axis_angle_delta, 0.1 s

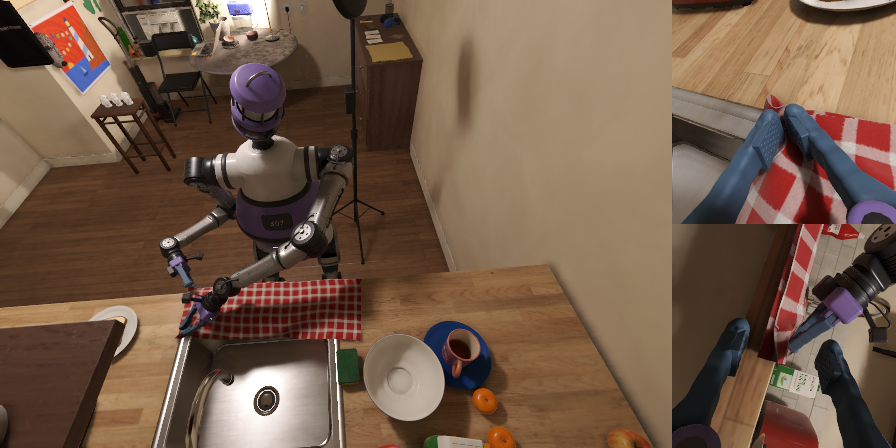R 355 -335 4, 81 57 -14, 11 9 99, 60. L 526 -306 22, 44 -77 -46, -86 -50 0, 4. Camera 925 241 1004, -63 -1 -78, 6 100 -6

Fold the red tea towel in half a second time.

right position: 0.1 0.0 -0.1; rotation: 0.95 0.32 0.00 0.5; gripper: 2.0
left position: 0.0 0.0 -0.4; rotation: 0.90 0.36 0.23 0.4; gripper: 0.6
